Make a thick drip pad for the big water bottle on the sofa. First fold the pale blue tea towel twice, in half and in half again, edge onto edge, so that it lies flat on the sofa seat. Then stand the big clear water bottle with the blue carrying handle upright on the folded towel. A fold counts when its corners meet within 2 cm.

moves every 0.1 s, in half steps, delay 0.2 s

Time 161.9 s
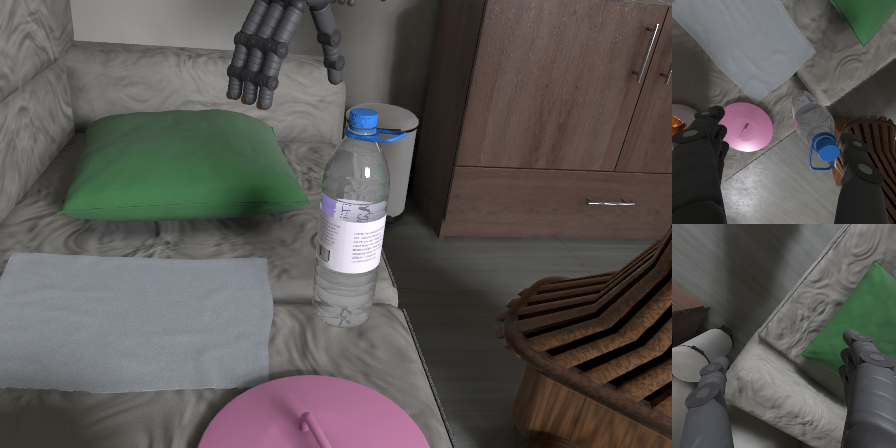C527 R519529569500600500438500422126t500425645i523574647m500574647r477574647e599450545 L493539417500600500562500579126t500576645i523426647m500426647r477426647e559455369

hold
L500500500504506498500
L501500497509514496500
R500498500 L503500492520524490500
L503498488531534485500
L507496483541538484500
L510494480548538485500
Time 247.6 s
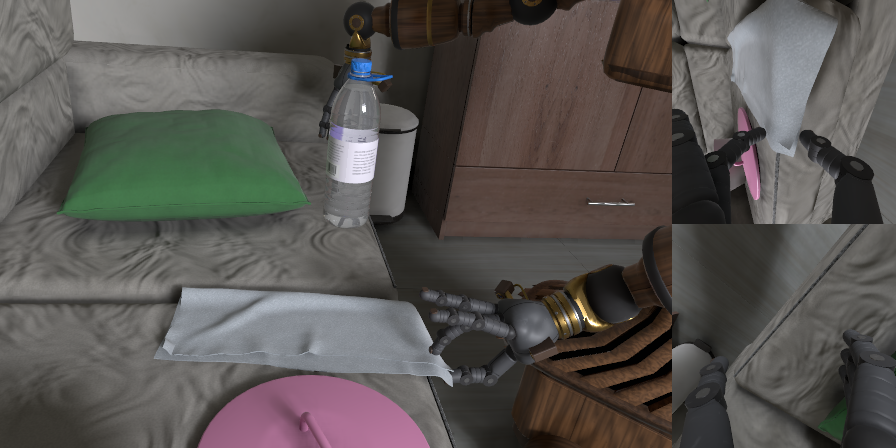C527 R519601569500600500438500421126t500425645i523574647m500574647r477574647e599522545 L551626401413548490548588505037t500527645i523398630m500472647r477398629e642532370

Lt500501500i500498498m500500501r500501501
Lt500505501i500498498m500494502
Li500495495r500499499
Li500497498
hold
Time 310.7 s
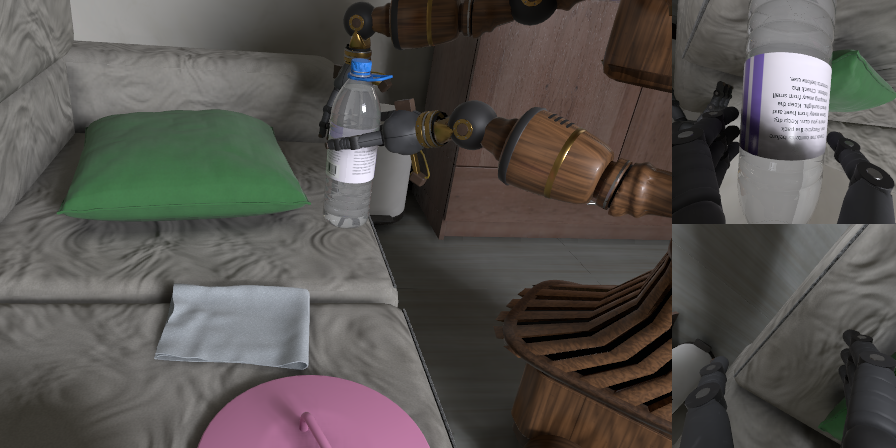C527 R519601569500600500438500422126t500425645i523574647m500574647r477574647e599522545 L517583499426535558438500421100t500559645i523442647m500441647r477441647e628564413

Lt500498500i500505500m500505500r500504500
Lt500497500i500505500m500505500r500504500
Lt500497500i500505500m500505500r500504500
Lt500496500i500501500m500505500r500504500
Lt500496500i500499500m500501500r500504500
Lt500496500r500504500
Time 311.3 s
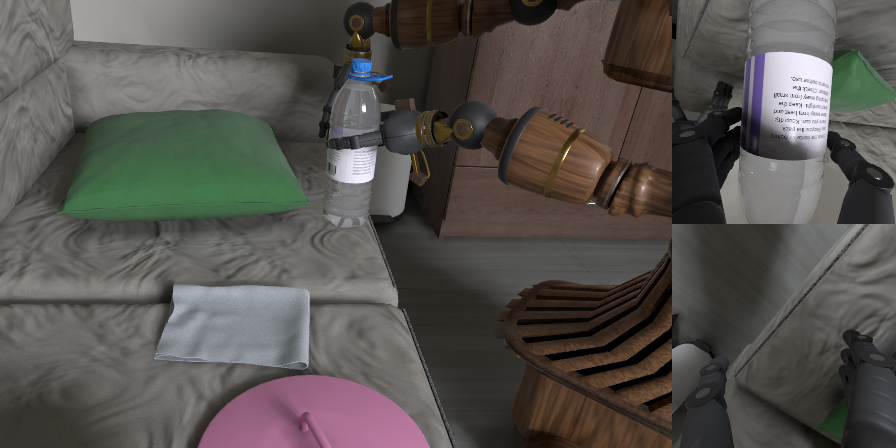C527 R519601569500600500438500421126t500425645i523574647m500574647r477574647e599522545 L518583500426535558439500421088t500555645i523448646m500449646r477448647e628565413

Lt500496500r500505500
Lt500496500
Lt500496500i500503500m500504500r500502500
Lt500484500i500510501m500510501r500508500
Lt500472497i500516500m500516500r500515499
Lt500470496i500516500m500518499r500517499
Lt500469495i500517499m500519499r500518499
Lt500469495i500517499
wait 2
L500494500
L501486497
L502472490501498502500
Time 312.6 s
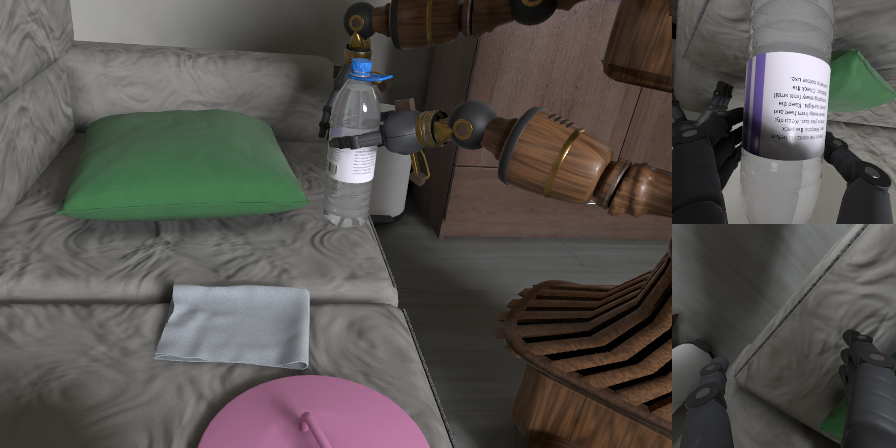C527 R519601569500600500438500421126t500425645i523574647m500574647r477574647e599522545 L517583500426535558439500421078t500548645i523451647m500453647r477454647e628565413

L504460480501496502500
L509452460501490502500
L516452437501482502500
L515460421501478502500
L512466416501476502500
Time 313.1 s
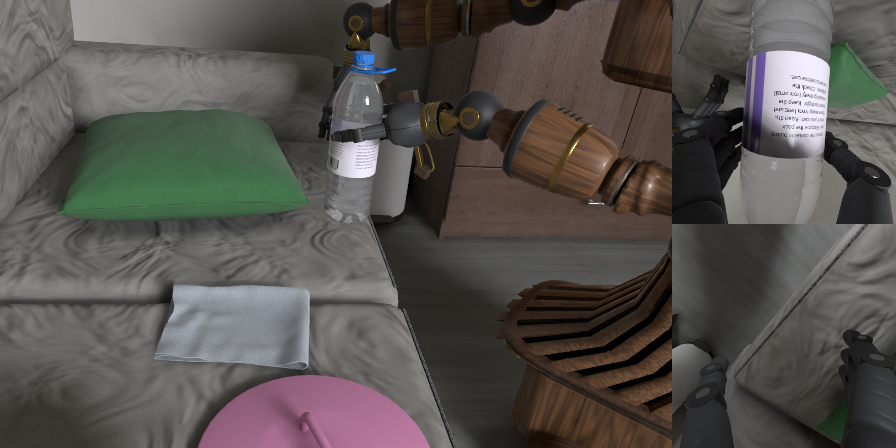C527 R519601569500600500438500421126t500425645i523574647m500574647r477574647e599522545 L518578495424535555442500419078t500548645i523451647m500453647r477454647e629563409

L506476412501474502500
L501480411501472502500
L496486411501472502500
L490488411499472503500
L484492412498470501500
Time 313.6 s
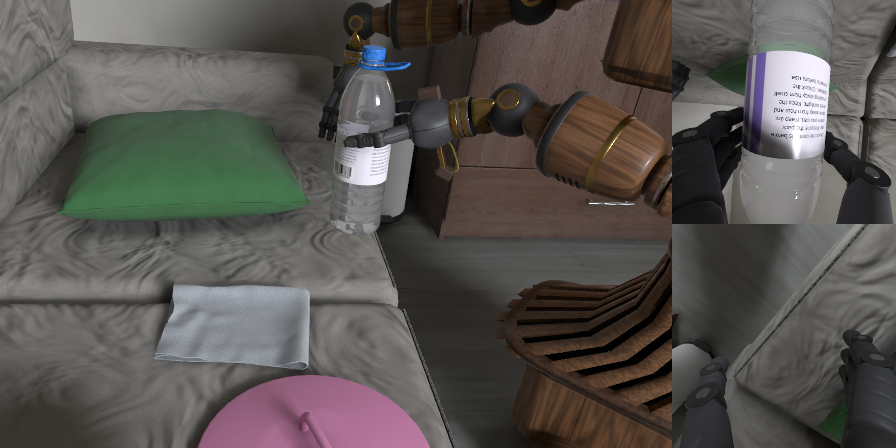C527 R519601569500600500438500421126t500425645i523574647m500574647r477574647e599522545 L520572471414535536461500408078t500548645i523451647m500453647r477454647e631554389

L478490413498468501500
L470490417499470503500
L464490417499470503500
L457490421498468501500
L452490424498470501500
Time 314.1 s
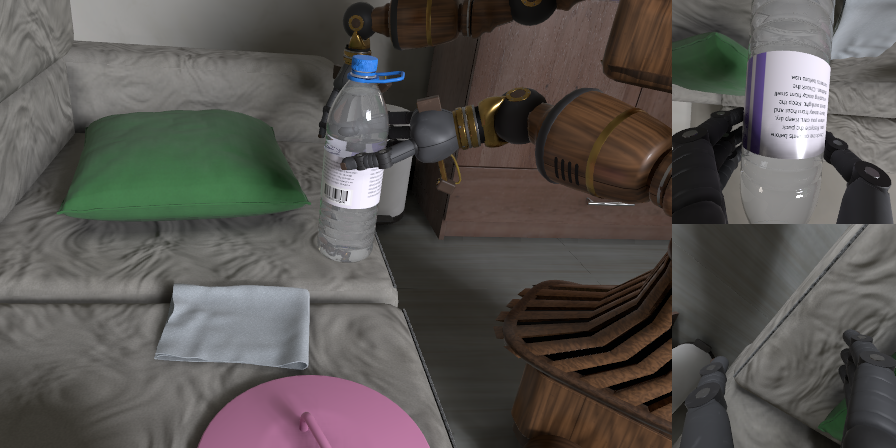C527 R519601569500600500438500421126t500425645i523574647m500574647r477574647e599522545 L514571447407535513487500401078t500548645i523451647m500453647r477454647e615542368

L446492426499470503500
L442494431498470501500
L437498435498472501500
L433500439498472501500
L432506442498472501500
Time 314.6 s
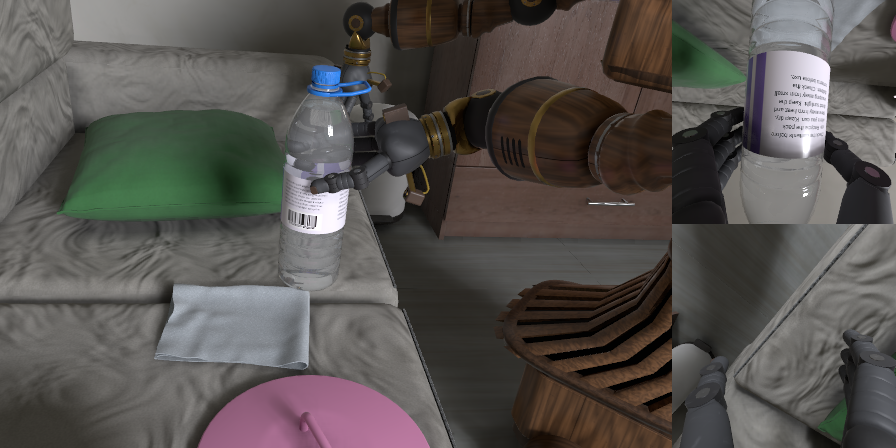C527 R519601569500600500438500421126t500425645i523574647m500574647r477574647e599522545 L501571427407535488513501401078t500548645i523451647m500453647r477454647e587528358

L436510451499476503500
L450514462498482501500
L468512476498488501500
L485506487
L497500495
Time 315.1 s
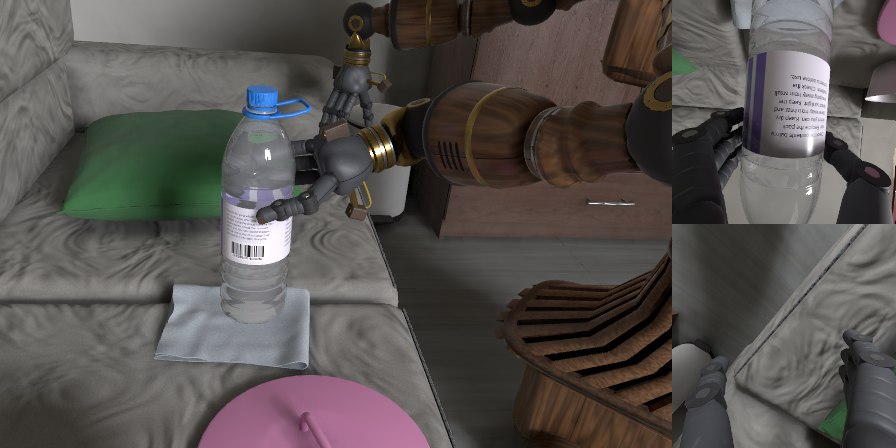C527 R519601569500600500438500421126t500425645i523574647m500574647r477574647e599522545 L483576412412535468535500406078t500548645i523451647m500453647r477454647e576528361

L502496499
L503494501
hold
hold
hold
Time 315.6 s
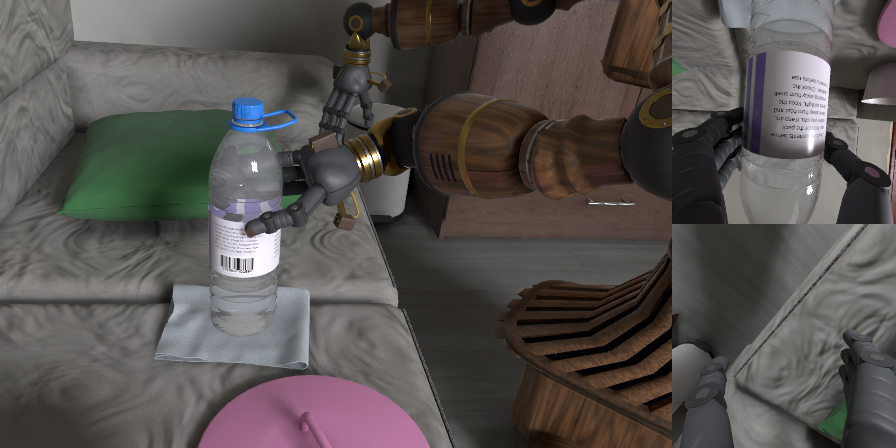C527 R519601569500600500438500421126t500425645i523574647m500574647r477574647e599522545 L481578410413535465537500407078t500548645i523451647m500453647r477454647e578531363

hold
L504490503
L504488503
L504488503
hold
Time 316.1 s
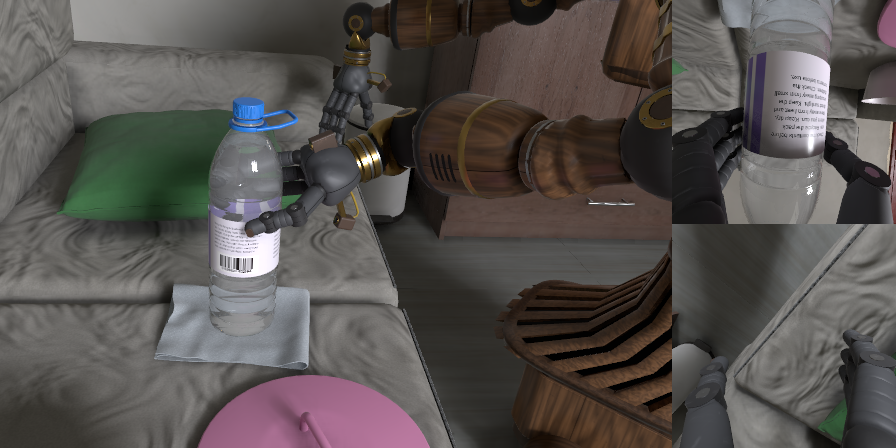C527 R519601569500600500438500421126t500425645i523574647m500574647r477574647e599522545 L481578410413535465537500407078t500548645i523451647m500453647r477454647e578531363

hold
hold
L504498503
L504502503
L504502500
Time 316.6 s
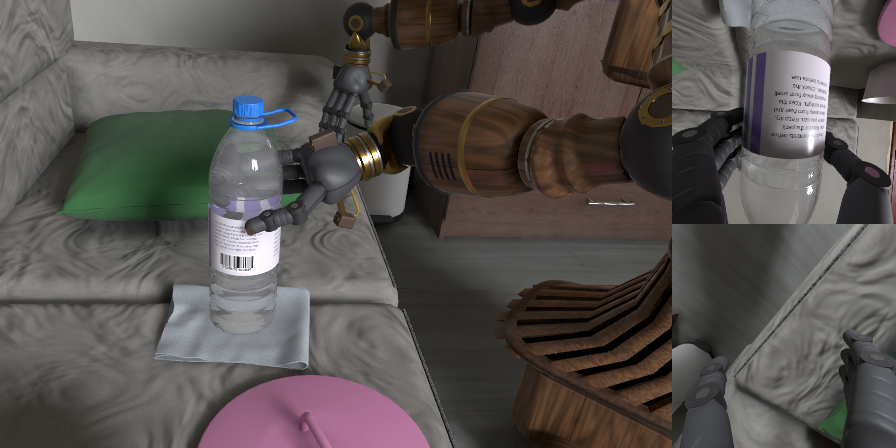C527 R519601569500600500438500421126t500425645i523574647m500574647r477574647e599522545 L481578411413535465537500407078t500548645i523451647m500453647r477454647e577531363

L504502500
L504504500
L504502503
L504502503
L503502501
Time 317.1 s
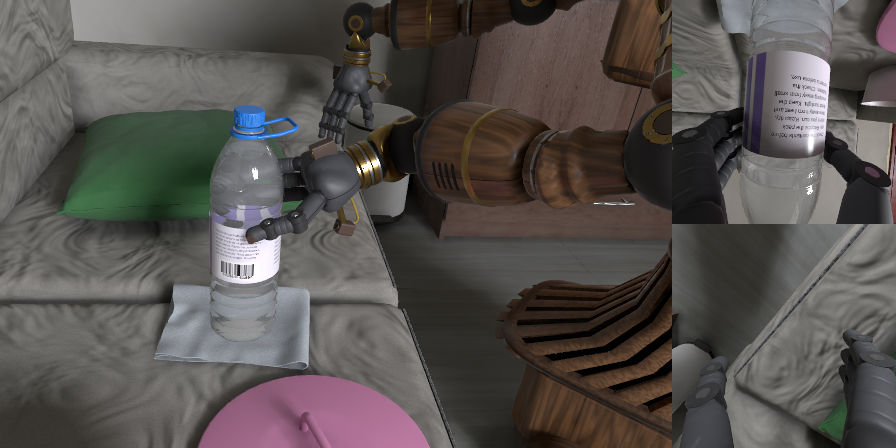C527 R519601569500600500438500421126t500425645i523574647m500574647r477574647e599522545 L481581411413535465537500407078t500548645i523451647m500453647r477454647e580535365

L503504501
L503508501
L503494501500500500500
L502492499
hold
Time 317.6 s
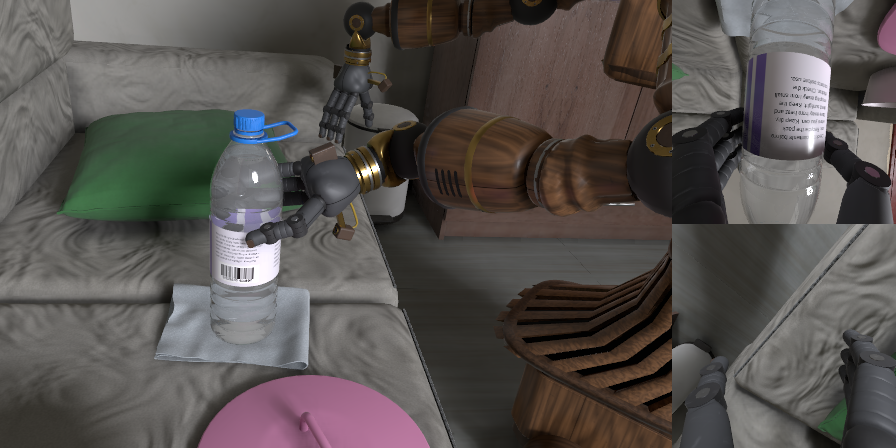C527 R519601569500600500438500421126t500425645i523574647m500574647r477574647e599522545 L481582411412534465537500407078t500548645i523451647m500453647r477454647e582537366

hold
hold
hold
L503492501
hold
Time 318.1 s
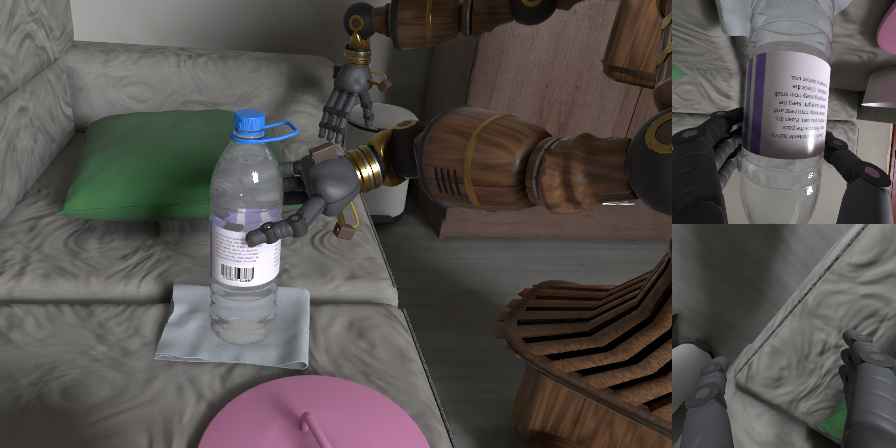C527 R519601569500600500438500421126t500425645i523574647m500574647r477574647e599522545 L481582411413534465537500407078t500548645i523451647m500453647r477454647e581536366

hold
hold
L503492501
hold
hold
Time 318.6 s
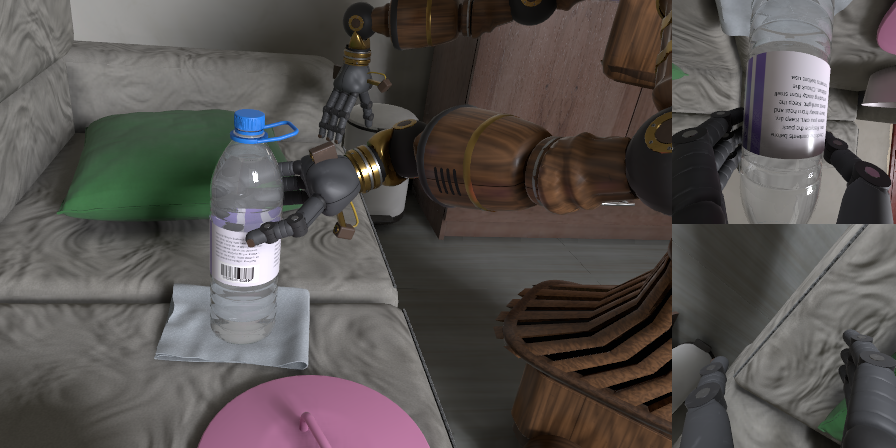C527 R519601569500600500438500421126t500425645i523574647m500574647r477574647e599522545 L481582411413534465537500407078t500548645i523451647m500453647r477454647e581536366

hold
hold
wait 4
L503496501t500480499i500511500m500511500r500510500
Lt500495500i500502500m500503500r500502500
Lt500501500i500499500m500499500r500499500
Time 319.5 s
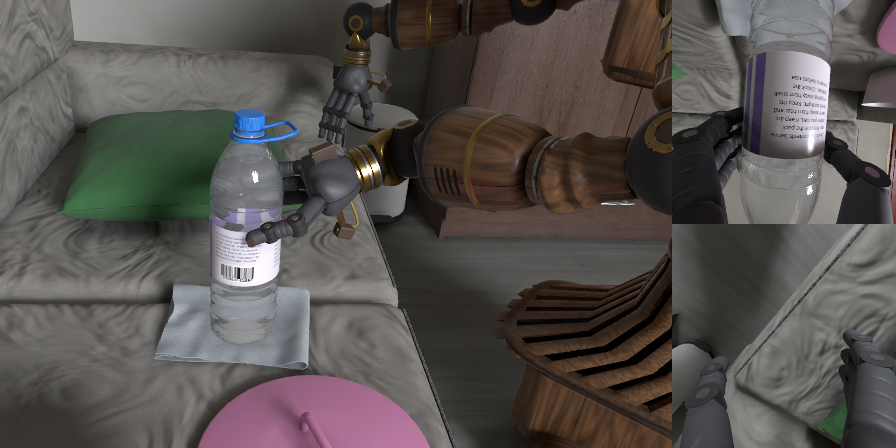C527 R519601569500600500438500421126t500425645i523574647m500574647r477574647e599522545 L481582411413534465537500407078t500548645i523451647m500453647r477454647e581536366

Lt500502500i500498500m500498500r500498500
L502498499t500502500i500497500m500497500r500497500
Lt500504500i500495500m500495500r500494500
Lt500511500i500489500m500489500r500487500
Lt500510500i500492500m500492500r500490500
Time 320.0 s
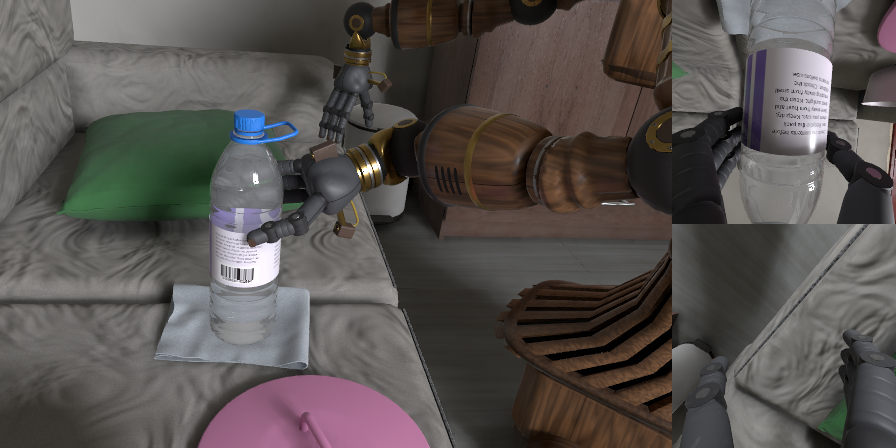C527 R519601569500600500438500421126t500425645i523574647m500574647r477574647e599522545 L481581411412534465537500407086t500553645i523448647m500449647r477451647e581536366

Lt500506500i500497500r500495500
hold
hold
hold
hold
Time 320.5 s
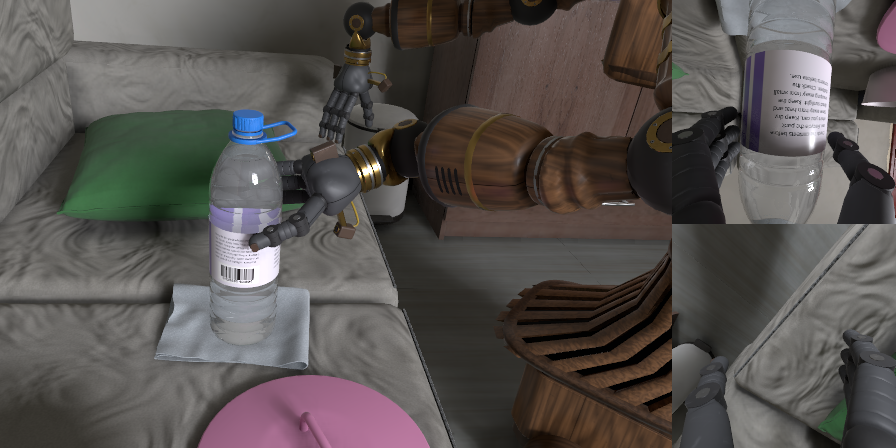C527 R519601569500600500438500421126t500425645i523574647m500574647r477574647e599522545 L481582411413534465537500407102t500561645i523440647m500441647r477441647e581536366

hold
hold
hold
L500500500
hold
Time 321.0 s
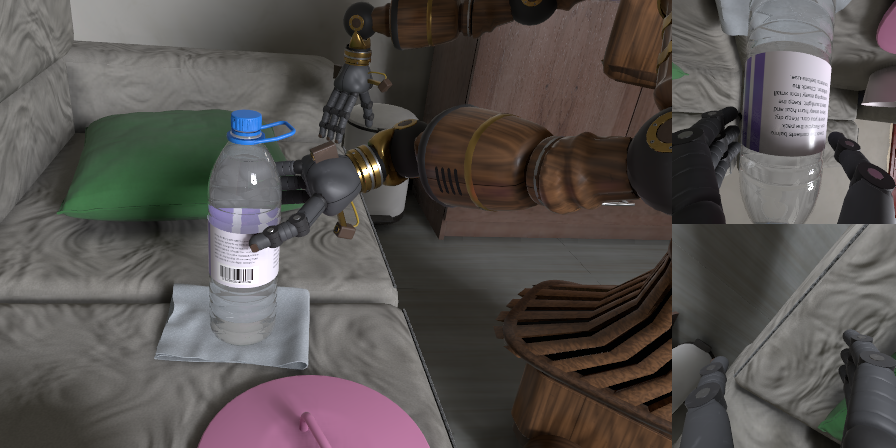C527 R519601569500600500438500421126t500425645i523574647m500574647r477574647e599522545 L481582411413534465537500407103t500561645i523440647m500441647r477441647e581536366

L500500500
hold
L500500500
Lt500502500i500498500m500498500r500498500
L503500501t500508500i500492500m500492500r500492500
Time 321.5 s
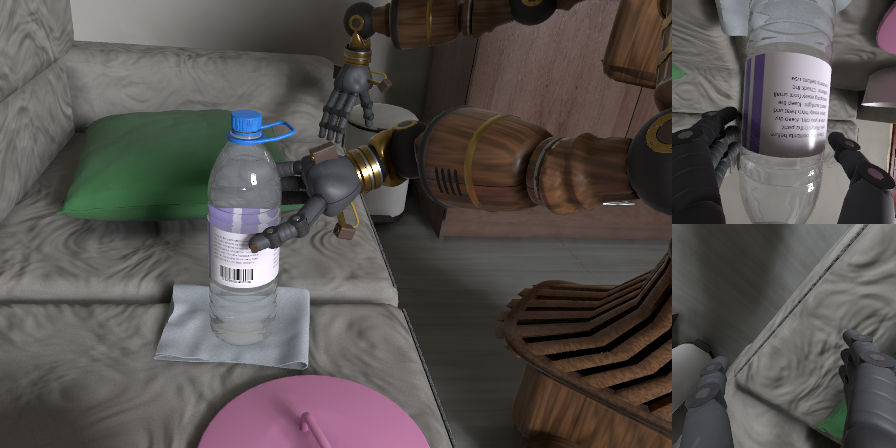C527 R519601569500600500438500421126t500425645i523574647m500574647r477574647e599522545 L481582411413534465537500407103t500561645i523440647m500441647r477441647e582537366

L505498502t500507500
L513496505
L522492509i500499500
L536486514
L547480519
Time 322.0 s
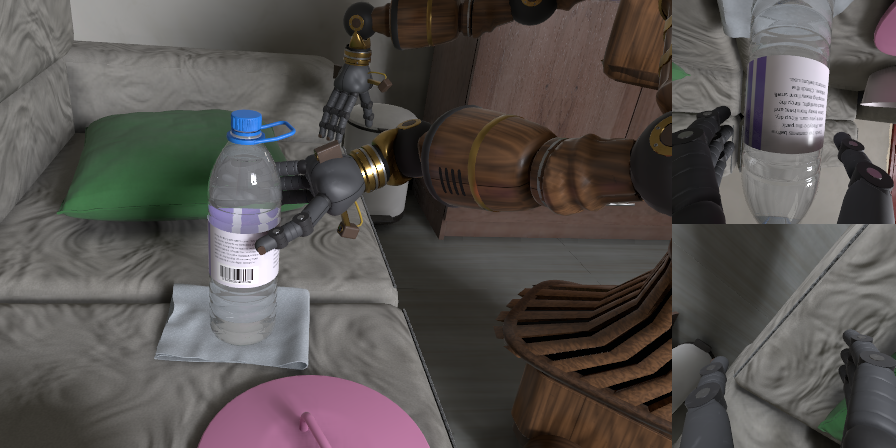C527 R519601569500600500438500421126t500425645i523574647m500574647r477574647e599522545 L483582412413534465537500407118t500568645i523432647m500433647r477433647e582537366

L558476523
L564474527500498500500
L566474526
L563474525500500500500
L552478519
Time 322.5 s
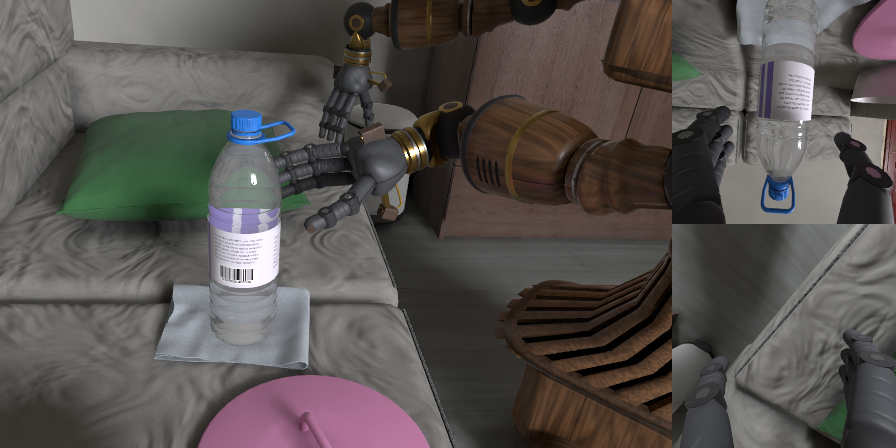C527 R519601569500600500438500421126t500425645i523574647m500574647r477574647e599522545 L498576418413534465537500407118t500569645i523432647m500433647r477432647e592540366

L536486514
L519492506
hold
L500500500
hold
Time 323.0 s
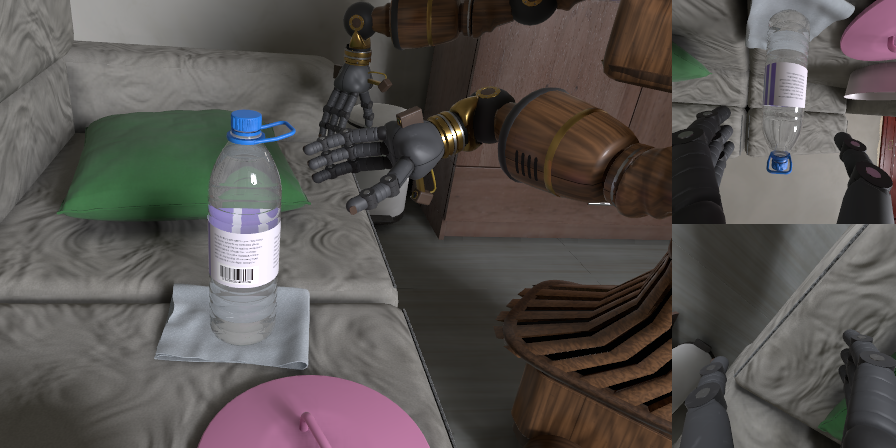C527 R519601569500600500438500421126t500425645i523574647m500574647r477574647e599522545 L508572422413534465537500407118t500569645i523432647m500433647r477432647e605545370

hold
hold
hold
hold
hold
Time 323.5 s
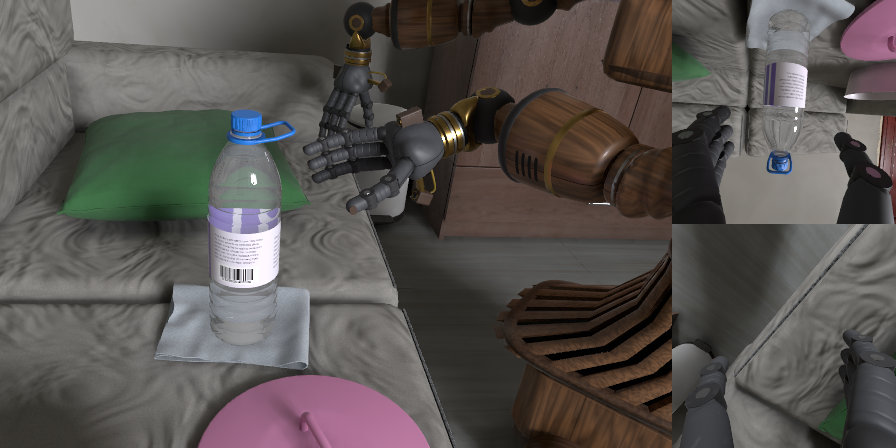C527 R519601569500600500438500421126t500425645i523574647m500574647r477574647e599522545 L508572422413534465537500407118t500569645i523432647m500433647r477432647e605545370

hold
hold
hold
hold
hold
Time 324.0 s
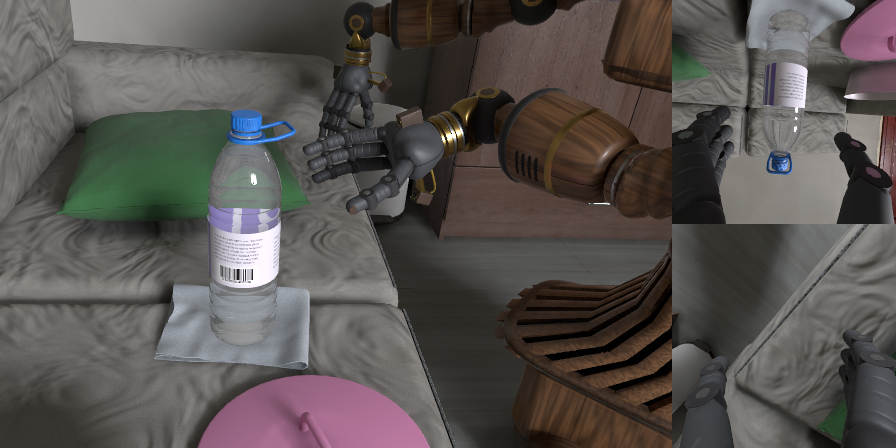C527 R519601569500600500438500421126t500425645i523574647m500574647r477574647e599522545 L508572422413534465537500407118t500569645i523432647m500433647r477432647e605545370

done
